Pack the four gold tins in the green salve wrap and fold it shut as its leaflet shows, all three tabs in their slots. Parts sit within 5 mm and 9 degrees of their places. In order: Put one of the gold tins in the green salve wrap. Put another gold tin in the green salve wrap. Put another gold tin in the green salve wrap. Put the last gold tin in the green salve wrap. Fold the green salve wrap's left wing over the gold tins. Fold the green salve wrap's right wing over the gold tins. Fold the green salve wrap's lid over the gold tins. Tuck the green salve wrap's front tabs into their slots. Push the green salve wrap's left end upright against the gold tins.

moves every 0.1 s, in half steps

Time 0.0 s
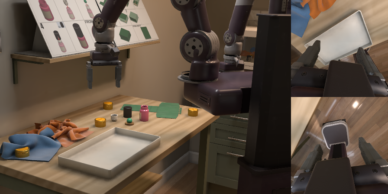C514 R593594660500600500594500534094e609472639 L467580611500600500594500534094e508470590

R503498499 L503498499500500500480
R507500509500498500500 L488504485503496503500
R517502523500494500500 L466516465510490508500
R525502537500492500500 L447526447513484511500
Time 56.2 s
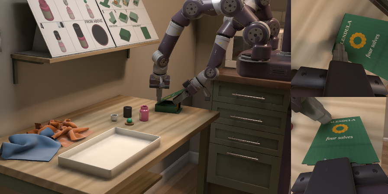C514 R542625736427568511516500599029e610523742 L523622733502593536600501491000e555509700

R507514505 L501502504496498501500
R507502505 L501502504494496500500
R509492505499500496500
R515486501499502496500 L504504501
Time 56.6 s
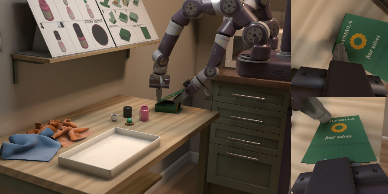C514 R543625737429569511515500599030e611522743 L523622734502594534600501492000e555509701

R544488494497512484500 L508504501499500502500
R572496489494520470500 L509506499
R577500487492516463500 L511508500498500499500
R569502484492506463500 L509508499498500499500
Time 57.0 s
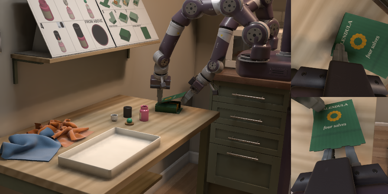C514 R555623735444581515525500597030e612513740 L524623734502594533600501492000e556509701

R553502487491502465500 L506510500497500501500
R540504489492500469500 L506512500
R524502493494500481500 L504510501
R509500499497500490500 L504506501
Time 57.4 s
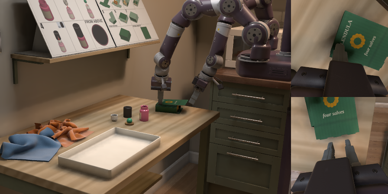C514 R564624732461592510526500597030e609506738 L524625733501595532600501492000e556510702

hold
hold
hold
R489504502501500503500 L501502503498500495500
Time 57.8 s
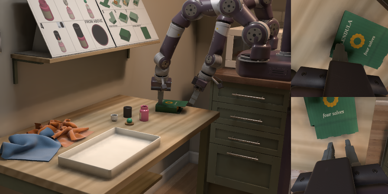C514 R564624733463592510526500597030e608506738 L524625733501595532600501492000e556510702

R475510504 L499502504496500488500
R477524505e474524495 L497502503496500486500e490510505
R484536503e476534496 L495502502498500489500
R488538504 Le489504502
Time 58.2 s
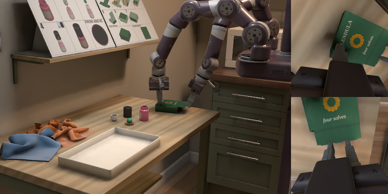C514 R559629733463592511526499597029e603511738 L524626734510595530599492492000e553512703

R485532505
R483522507
R483512507
R483502505
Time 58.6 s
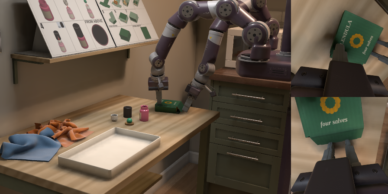C514 R555634734462592510525499597030e600516739 L523626734510595530599492492000e552512703

R486498504
R489496502
R491496501 L506502500499500502500
hold
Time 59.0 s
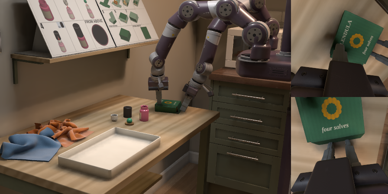C514 R553634735462592510525499597030e598516739 L523625734509595530599493492000e553512703

R497498501
L506502500500500500500
hold
hold
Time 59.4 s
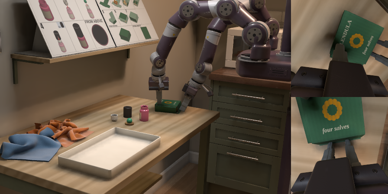C514 R553634735462592510525499597030e598516739 L524625734508595530600494492000e553511703

R497502503 L506502502502500505500
R497504503 L506504502504500514500
R497502503 L508504501505500517500
R494502504 L511504500504500514500
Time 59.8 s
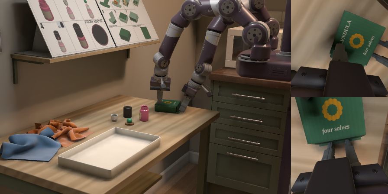C514 R552634735462592510525499597030e598517739 L524625734500595532600503492000e555510703

R492502504 L511506498
R492502504 L510506497
R492502504
R492502504 L510504497
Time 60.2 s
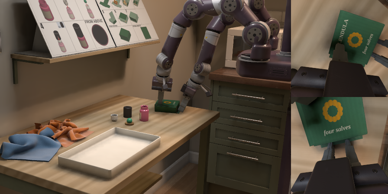C514 R551634735463592510525500597029e597517740 L524625734496594533599507492000e557510702

R492502504 L511506498
R490504503
hold
hold
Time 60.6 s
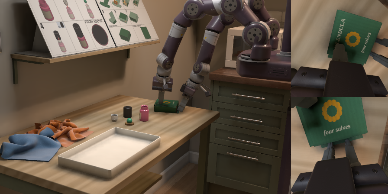C514 R550634736463592510525500597029e596517740 L525625733496594533599507492000e557510702

hold
R507490505 L506502500
R517474512501498503500 L508496496499498497500
R515452537501490503500 L509486480492496497500
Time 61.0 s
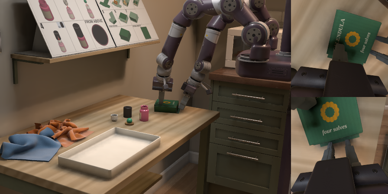C514 R551632737462592510524500597030e598515741 L525625733497595532600506493000e557509702

R500440566499484502500 L510476461486494497500
R474454593496488501500 L512484449482490496500
R447476608494496500500 L514500443480490495500
R440500598 L514516450482492496500
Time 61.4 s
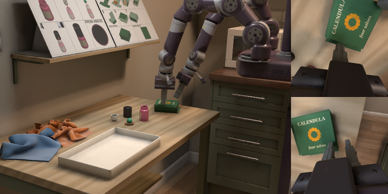C514 R546623755461592504516503599030e600508757 L528623723498598521600502498000e556504700

R449514573 L511524462486494497500
R470526538 L508530477
R488534509 L506530494
R496524486 L507520511
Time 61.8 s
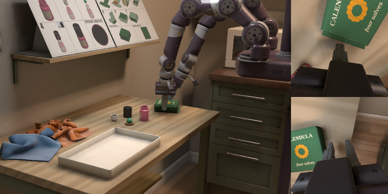C514 R537629764461592504517503599030e594514763 L529630718499599515600501501000e554508700

R498508476 L508508526
R498498480 L506502525
R500498487 L506500519
R501500490 L504500512
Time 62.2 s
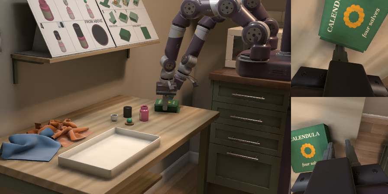C514 R537629761461592504517503599029e593515760 L530631723499599515600501501000e555509704

R501500490 L504500508
hold
hold
hold
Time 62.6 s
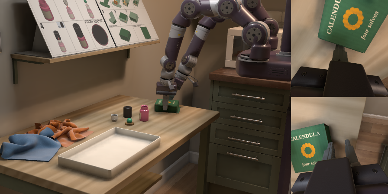C514 R537629760461592505517502599028e593515760 L530631723499599515600501501000e555509704

R500500494 L502498505
R501500492
L504500508
L504500508
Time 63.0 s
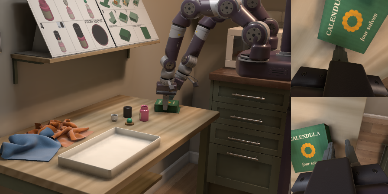C514 R537629760461592505517502599028e593515760 L530631724498599515600501501000e555509705

hold
hold
R503500499 L503500499
R502500505 L501500492
R504498512 L500500483
